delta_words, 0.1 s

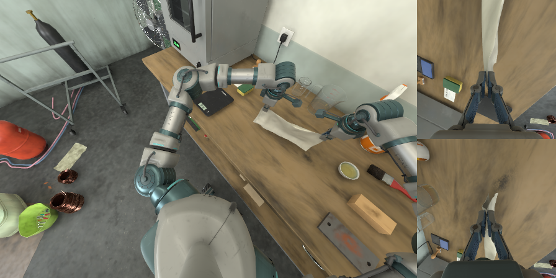R 491 520 278, 15 97 20, -55 25 -80, 3. L 271 518 431, 14 97 21, -55 25 -79, 3. Base. Camera 1588, 0 89 46, 100 0 0

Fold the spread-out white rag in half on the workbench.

R left 15 down 18 near 26 tipaway 6 tipright 4 close 3 L left 19 down 20 near 24 tipaway 6 tipright 4 open 3 B500500500
